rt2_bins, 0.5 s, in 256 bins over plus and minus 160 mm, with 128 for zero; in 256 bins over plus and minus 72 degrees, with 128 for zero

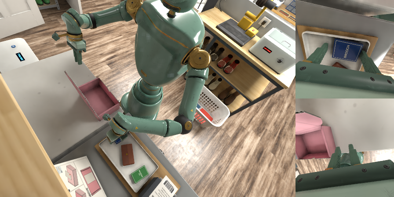R 477 -221 144, 21 24 -95, 2 -97 -24, 22. L 533 235 31, 0 0 -100, -100 5 0, 88. Base. Camera 672 372 785, -47 -24 -85, -72 66 22

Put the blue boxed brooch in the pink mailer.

0 128 128 128 128 128 128 203 129 128 128 128 128 128 85 128 128 128
